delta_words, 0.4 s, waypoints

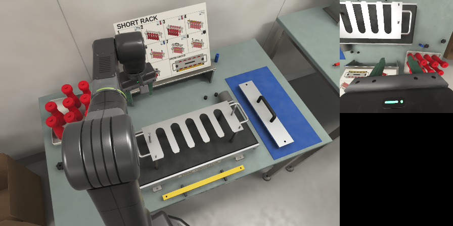R -93 706 479, 1 100 0, -90 0 -44, 64. Base. Camera 1082, 1 87 50, 100 -1 0

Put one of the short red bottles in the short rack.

R left 121 down 42 away 64 cw 6 B500500500
